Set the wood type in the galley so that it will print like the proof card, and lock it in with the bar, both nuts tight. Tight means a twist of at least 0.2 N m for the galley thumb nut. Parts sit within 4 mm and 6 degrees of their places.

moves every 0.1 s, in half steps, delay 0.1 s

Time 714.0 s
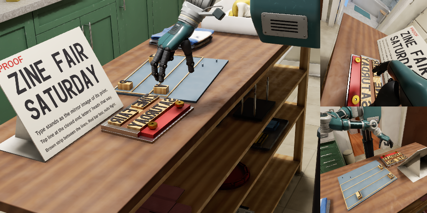C524 R506631602500600499416500446096t515490624i524604625m507605625r490540566l479539560e571565683

R544494579
R543490575500504500500
R540488570i500501500
R535490563500504498500
R526492549
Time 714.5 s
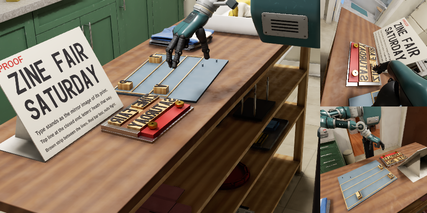C524 R517629622500600499414499449096t515488623i524605625m507606625r490540566l479539560e598561685

R521496535
R512498519
hold
hold
hold
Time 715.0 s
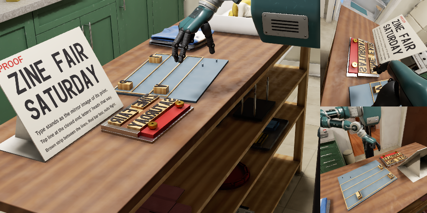C524 R519629627500600499414500450096t515488623i524604625m507606625r490540566l479539560e605561684

hold
hold
hold
hold
hold
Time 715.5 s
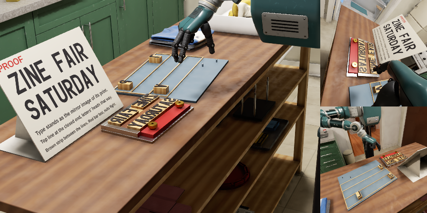C524 R519629627501600499414500450096t515488623i524604625m507606625r490540566l479539560e605561684

hold
hold
hold
hold
hold
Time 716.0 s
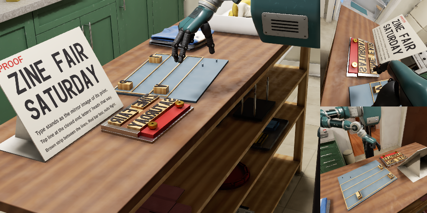C524 R519629627501600499414500450096t515488623i524604625m507606625r490540566l479539560e605561684

done
